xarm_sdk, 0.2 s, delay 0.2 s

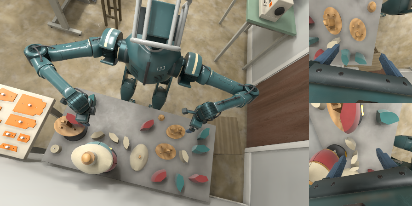R 398 -223 994, 0 -1 -100, -99 -17 0, 83. L 281 309 993, 0 0 -100, -98 19 0, 110. Base. Camera 567 34 1835, -37 5 -93, -23 96 15
right.set_servo_cartesian([397.8, -223.3, 993.9, -179.8, -0.5, -80.5])
right.set_gripper_position(642)
left.set_servo_cartesian([281.1, 308.8, 992.9, -179.9, 0.2, -101.0])
left.set_gripper_position(850)
base.move(0.0, 0.0, 0.0)

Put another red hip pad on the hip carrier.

right.set_servo_cartesian([369.1, -115.8, 972.6, -179.9, -0.2, -76.9])
left.set_servo_cartesian([281.2, 308.9, 992.8, -179.9, 0.2, -101.0])
base.move(-0.1, 0.1, 0.0)
